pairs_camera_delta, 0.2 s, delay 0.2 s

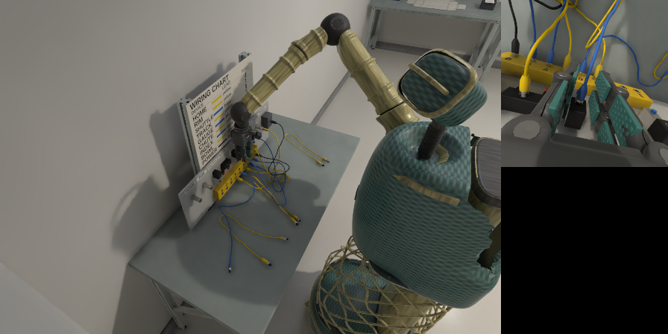R -31 -54 1377, 4 72 70, -50 62 -61, 26. Base. Camera 1109, -5 -71 -70

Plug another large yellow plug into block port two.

position x=+3 y=-5 z=-7 rotation rx=+0.0 ry=+0.2 rz=+0.0 grip=+2 | base forward=+0 left=+0 turn_left=+0.0
